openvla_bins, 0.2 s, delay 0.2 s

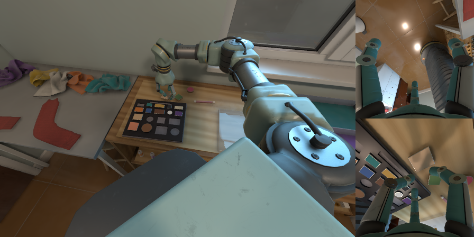R -61 -133 750, 0 59 81, 97 -20 14, 42, tips 0 -8 147, 37 22 147, -31 18 147. L -647 167 193, 0 58 81, 20 -79 57, 142, tips 0 82 147, 71 -41 147, -71 -41 147. Base. Head -34 54. Camera 598, 0 -58 -81

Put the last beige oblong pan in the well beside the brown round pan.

130 127 133 128 144 150 75 128 128 128 128 128 128 128 128 128 128 128 128 128 128 128 255 128 128 128 128 128 128 128 128 128 128 128 128 128 128
